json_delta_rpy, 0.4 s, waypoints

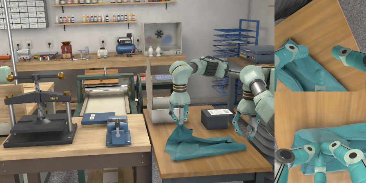R 585 -4 111, 0 0 -100, -86 50 0, 1, tips 0 -8 147, 8 4 148, -7 4 148. L 338 167 114, 0 0 -100, 0 100 0, 40, tips 0 28 146, 24 -14 146, -24 -14 147. Base. Camera 853 1266 622, -6 -96 -27, -100 7 -3

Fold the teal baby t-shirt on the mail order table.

{"right": {"position": {"x": -3.1, "y": 23.0, "z": -2.6}, "rotation": {"roll": 0.4, "pitch": -0.1, "yaw": 0.5}, "grip": 0.30, "thumb": {"thumb_x": 0.0, "thumb_y": 30.0, "thumb_z": -21.4}, "index": {"index_x": -35.7, "index_y": -20.8, "index_z": -33.7}, "middle": {"middle_x": 37.0, "middle_y": -21.2, "middle_z": -35.0}}, "left": {"position": {"x": -0.1, "y": 0.1, "z": 0.0}, "thumb": {"thumb_x": 0.0, "thumb_y": 0.1, "thumb_z": 0.0}, "index": {"index_x": 0.1, "index_y": -0.1, "index_z": -0.1}, "middle": {"middle_x": -0.1, "middle_y": -0.3, "middle_z": 0.0}}}
